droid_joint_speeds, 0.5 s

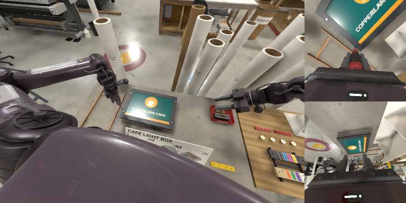R joints 81 58 -87 86 -65 36 30, 517 -185 1176, -6 71 -71, -100 -8 1, 47. L joints 49 82 -62 115 -80 -11 -103, 364 376 1080, 0 1 -100, -69 -72 -1, 29. Torso joints 946. Base. Head 23 57. Camera 119 27 1643, 50 21 -84, 39 -92 0

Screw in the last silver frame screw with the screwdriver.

[0.00, 0.00, 0.00, 0.00, 0.00, 0.00, 0.00, 0.58, -0.01, 0.01, 0.00, 0.00, 0.02, 0.01, -1.38, 1.00, 0.000, 0.000, 0.000, 0.000, 0.00, 0.00]
